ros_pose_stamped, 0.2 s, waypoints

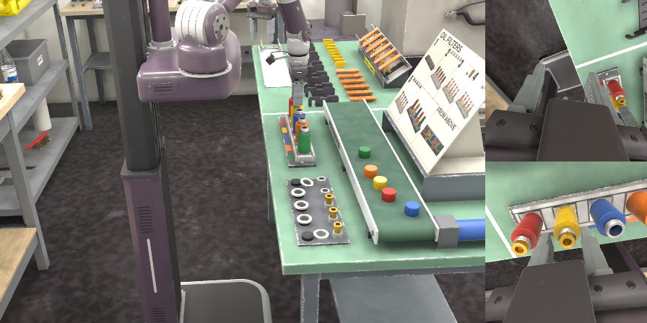R 337 195 981, -1 -1 -100, -1 -100 1, 40. L 245 477 1109, 0 1 -100, 84 -54 0, 57. Base. Camera 118 -1517 1683, 2 88 -47, 100 -4 -4
right_pose: {position: {x: 0.3374, y: 0.1954, z: 0.9811}, orientation: {x: 1.000, y: -0.007, z: -0.004, w: 0.004}}
right_gripper: {position: 0.0399}
left_pose: {position: {x: 0.2454, y: 0.4772, z: 1.1093}, orientation: {x: -0.879, y: -0.477, z: -0.001, w: 0.003}}
left_gripper: {position: 0.0567}
base: {forward: 0.0000, left: 0.0000, turn_left: 0.000}

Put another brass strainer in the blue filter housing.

right_pose: {position: {x: 0.3367, y: 0.1943, z: 0.9831}, orientation: {x: 1.000, y: -0.007, z: -0.005, w: 0.004}}
left_pose: {position: {x: 0.2450, y: 0.4769, z: 1.1096}, orientation: {x: -0.879, y: -0.477, z: -0.001, w: 0.003}}
base: {forward: -0.0001, left: -0.0001, turn_left: 0.000}
